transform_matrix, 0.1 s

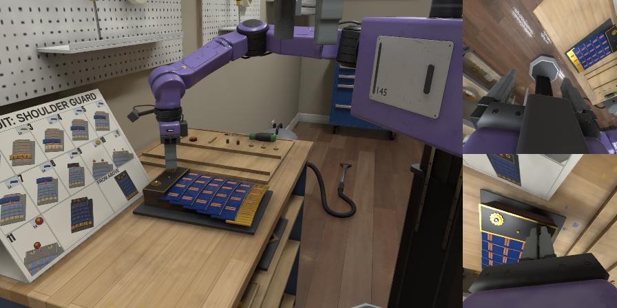R 580 -297 81, 0 0 -100, -16 -99 0, 8. L 484 157 434, 0 0 -100, 0 -100 0, 94. Base. Camera 762 610 462, -34 -87 -36, -93 36 1
right matrix: 0.986 -0.164 0.004 0.580 -0.164 -0.986 -0.001 -0.297 0.004 0.001 -1.000 0.081; gripper: 0.008
left matrix: 1.000 0.000 0.001 0.484 0.000 -1.000 0.000 0.157 0.001 0.000 -1.000 0.434; gripper: 0.094
base: 0.000 0.000 0.000

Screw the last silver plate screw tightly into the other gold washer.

right matrix: 0.887 -0.461 0.003 0.580 -0.461 -0.887 -0.002 -0.297 0.004 0.001 -1.000 0.080; gripper: 0.005
left matrix: 1.000 0.000 0.000 0.485 0.000 -1.000 0.000 0.157 0.000 0.000 -1.000 0.434
